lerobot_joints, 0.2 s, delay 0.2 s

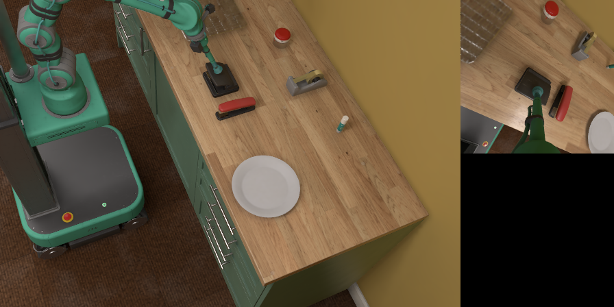R joints 17 -7 22 101 -13 48 108, 580 -162 996, 37 -12 -92, 61 -72 34, 40. Torso joints 480. Camera 9 -1203 2485, 28 42 -87, 91 -40 10
{"j1.pos": 17.2, "j2.pos": -7.0, "j3.pos": 21.7, "j4.pos": 101.3, "j5.pos": -12.9, "j6.pos": 47.8, "j7.pos": 108.4, "grip.pos": 100, "t1.pos": 479.8}

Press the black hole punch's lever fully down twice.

{"j1.pos": 17.1, "j2.pos": -5.9, "j3.pos": 24.5, "j4.pos": 102.5, "j5.pos": -11.3, "j6.pos": 41.8, "j7.pos": 110.2, "grip.pos": 100, "t1.pos": 480.0}
